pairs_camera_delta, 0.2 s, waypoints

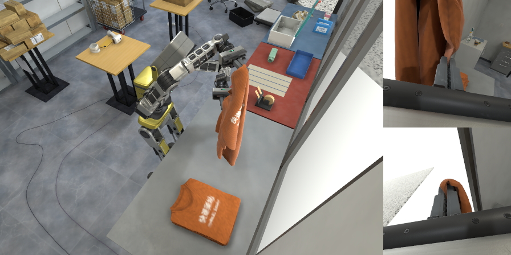R 217 -233 960, 44 73 -52, -90 39 -20, 3. L 170 -106 1255, -2 84 -54, -100 -1 2, 2. Base. Camera 1391, 1 -60 -80

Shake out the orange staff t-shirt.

R: position x=+5 y=+15 z=-4 rotation rx=+1.7 ry=-2.5 rz=-7.0 grip=+2 | L: position x=+2 y=-11 z=-2 rotation rx=+2.3 ry=-0.5 rz=-2.1 grip=-2 | base forward=+0 left=+0 turn_left=+0.0
